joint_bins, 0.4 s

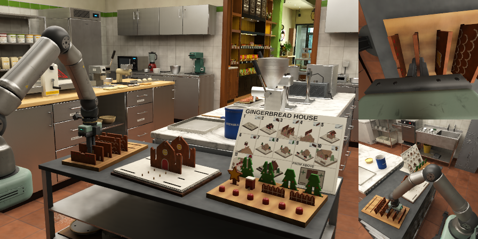R joints 3 42 16 102 -17 38 -73, 558 80 64, 0 0 -100, 100 9 0, 7. Torso joints 580. Base. Camera -559 -1045 525, 84 50 -20, 51 -86 1

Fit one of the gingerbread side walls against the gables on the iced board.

132 108 130 127 139 147 138 0 128 128 128 128
